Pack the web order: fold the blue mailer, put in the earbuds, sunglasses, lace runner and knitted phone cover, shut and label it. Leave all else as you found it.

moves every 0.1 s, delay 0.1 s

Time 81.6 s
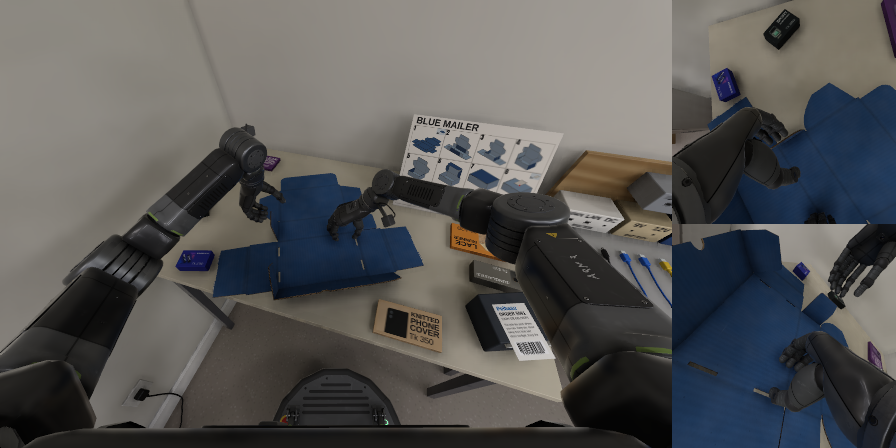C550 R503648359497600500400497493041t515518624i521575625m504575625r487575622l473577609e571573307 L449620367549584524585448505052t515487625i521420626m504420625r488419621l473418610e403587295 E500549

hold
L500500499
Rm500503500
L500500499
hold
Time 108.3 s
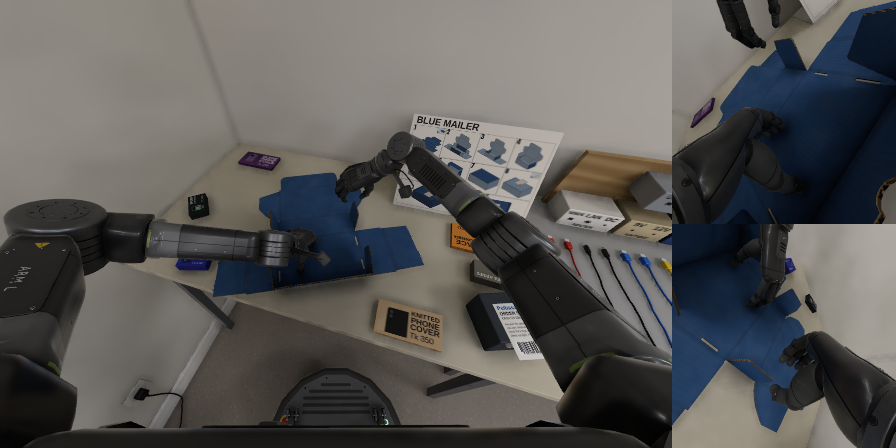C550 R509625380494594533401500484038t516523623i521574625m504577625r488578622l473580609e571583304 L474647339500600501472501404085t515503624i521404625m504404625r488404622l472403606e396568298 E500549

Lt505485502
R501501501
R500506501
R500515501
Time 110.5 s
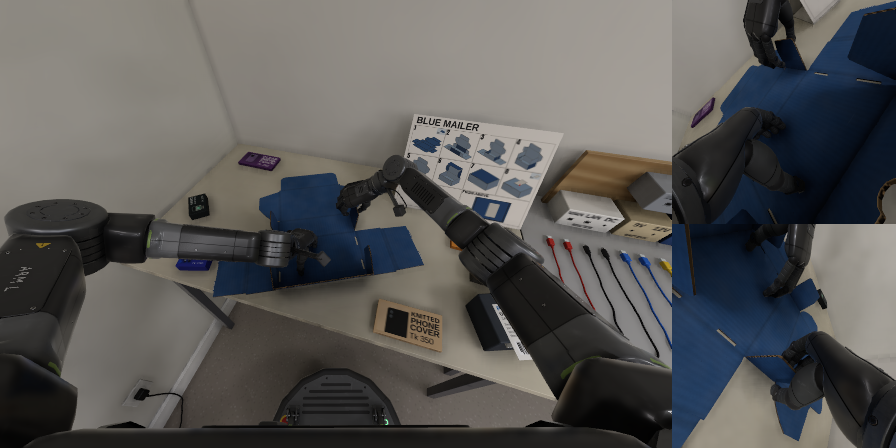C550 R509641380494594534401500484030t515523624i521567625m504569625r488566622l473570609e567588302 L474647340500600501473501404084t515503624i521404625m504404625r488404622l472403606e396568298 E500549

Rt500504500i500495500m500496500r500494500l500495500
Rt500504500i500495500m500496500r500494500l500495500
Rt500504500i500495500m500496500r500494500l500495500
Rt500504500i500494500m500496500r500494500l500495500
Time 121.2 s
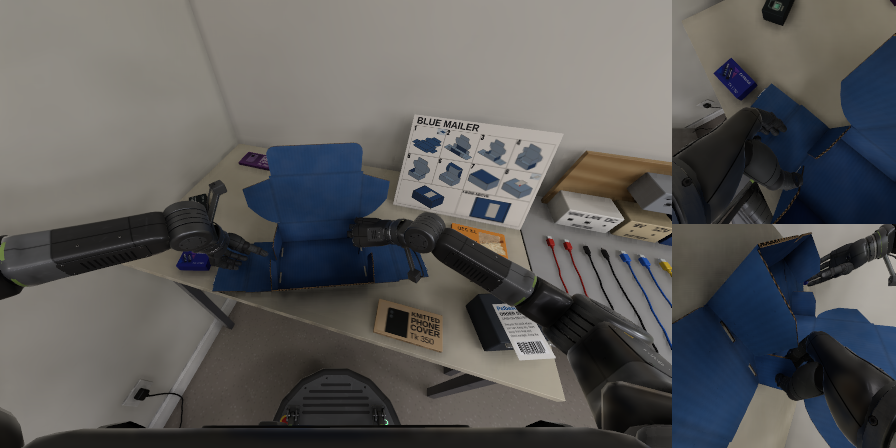C550 R514638352491573567401499488000t515541623i521554626m504552625r487550622l472548609e600601274 L441630332561578513577445466078t515499625i521407626m504405625r488398620l473407608e369561272 E500549

R504508499 L517479497501512509500i500493498m500493500l499492496
R504508499498502499500 L518486496502514511500e513490520
R504508499i499489496m501497499 L519489495502515512500
L520490495502514511500
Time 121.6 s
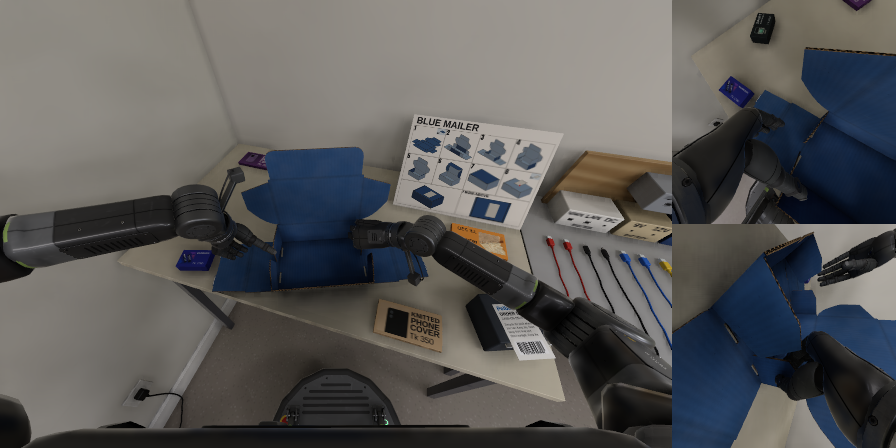C550 R514638351493573568401500490000t514540623i521553626m504552624r487551622l472548609e600601273 L447621330552585505576456453096t515512623i521398625m504394625r488393621l472397603e373557279 E500549

R503507499499501500500 L520492495503514511500
L520493494504514511500
L520494494504515511500
L520494494504515511500
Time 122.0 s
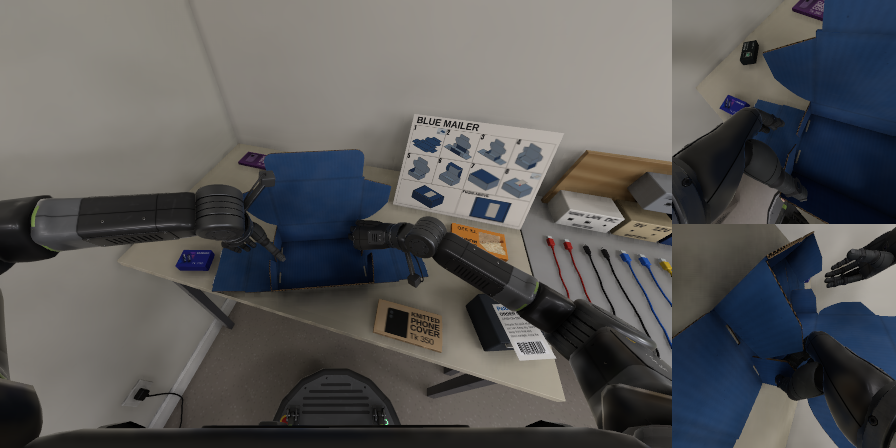C550 R514639350493573568400499490000t514540623i521553626m505553625r487551622l472548609e600602272 L454618327538593500571471436096t515512623i521398625m504394625r488393621l472396602e380555287 E500549

L519496494505514510500
L520498493506514510500
L519499493506515510500
L519499493506515510500e523494517
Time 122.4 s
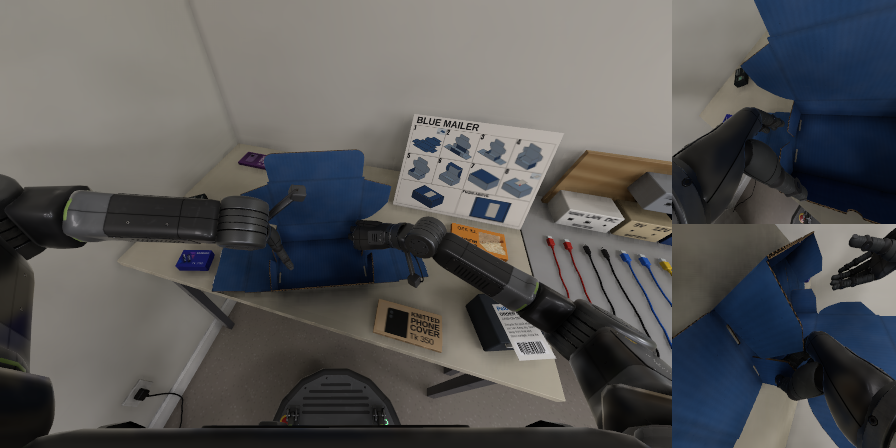C550 R514639350493573568400499490000t514540623i521553626m505553625r487551622l472548609e600602272 L461616324524597500560486421096t515512623i521398625m504394625r488393621l472396602e388554294 E500549

L519500493507514509500
L519503492508514508500
L519504492508514508500
Rt504515494 L519504492508514508500
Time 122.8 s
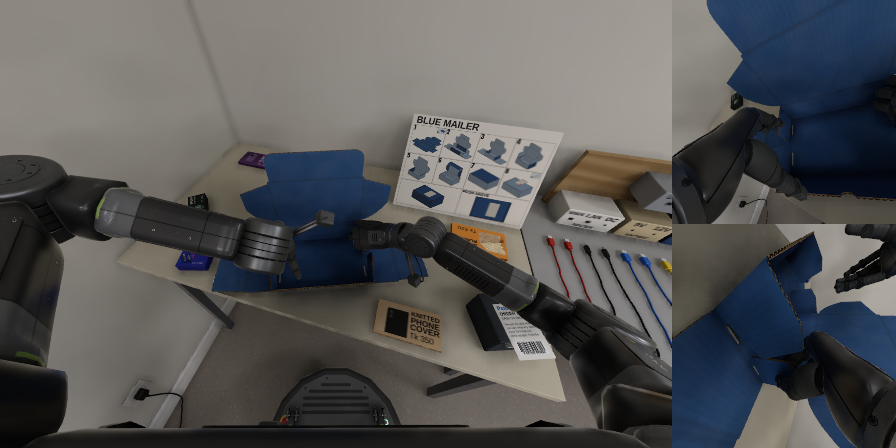C550 R514638350493573568400499490000t514540623i521553626m505553625r487551622l472548609e600602272 L468616321511599506543501410096t515512623i521398625m504394625r488393621l472396602e397552301 E500549

L519504492508514508500
L518505492508515508500
L518505492509515508500
L516504493508513507500e526500509
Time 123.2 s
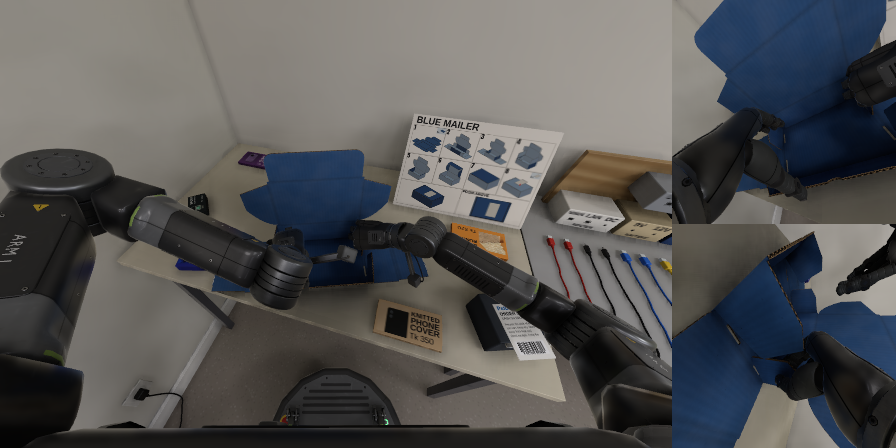C550 R514638350493573568400499490000t514540623i521553626m505553625r487551622l472548609e600602272 L475618318502599517522516404096t515512623i521398625m504394625r488393621l472396602e407553306 E500549

L510503495505508504500
hold
L500500500
hold
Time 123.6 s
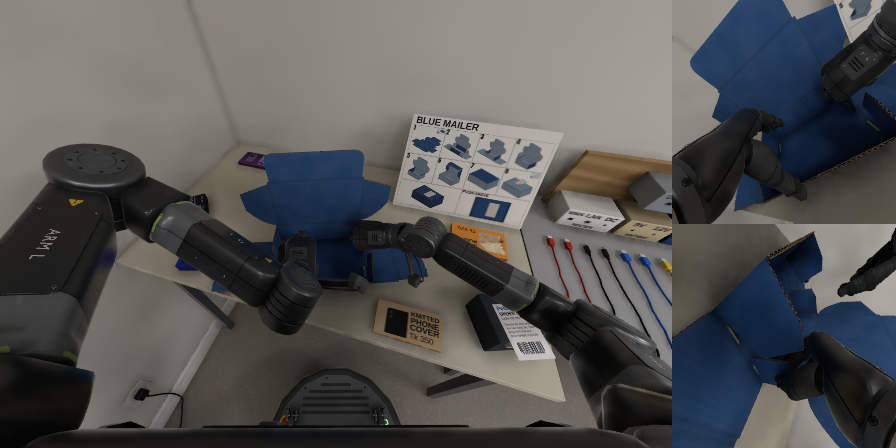C550 R514639350493573568400499490000t515540623i521553626m505553625r487551622l472548609e600602272 L479620317498597524509525403096t515512623i521398625m504394625r488393621l472396602e414554309 E500549

hold
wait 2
L499499500
hold
hold
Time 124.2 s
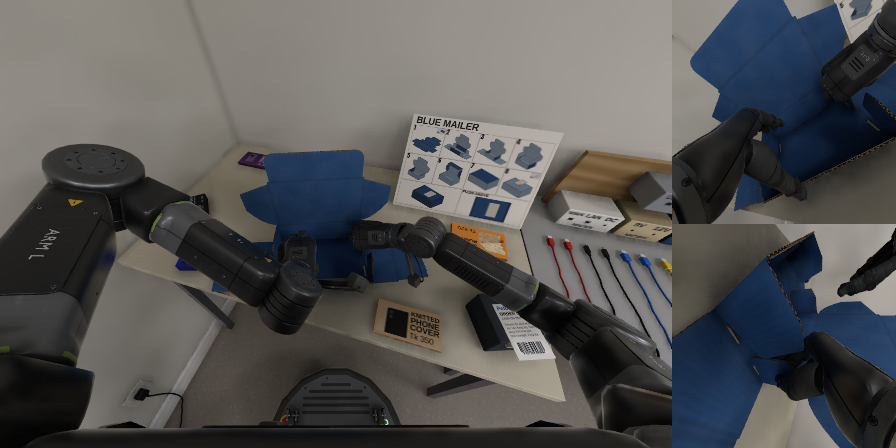C550 R514639350493573568400499490000t515540623i521553626m505553625r487551622l472548609e600602272 L479619317498597524509524403096t515512623i521398625m504394625r488393621l472396602e414554308 E500549

L500503500
Rt505516494i499490496r501495498 L503518501
L507533504e512521502
L506531512e509515501
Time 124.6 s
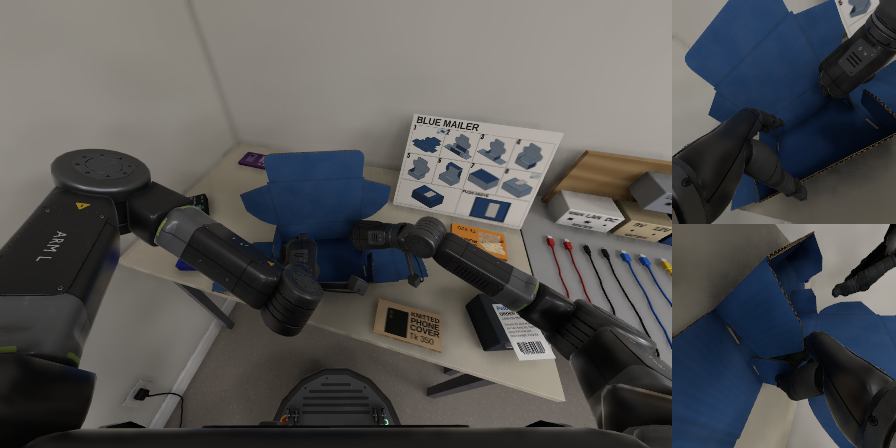C550 R514639350493573568400499490000t515540623i521553626m505553625r487551622l472548609e600602272 L480624317498597524509524403096t515512623i521398625m504394625r488393621l472396602e414555309 E500549

R502506500 L502517521
R502507499502501500500 L498503527
R502508498506501500500 L497498526
R501509497508500500500 L498497517
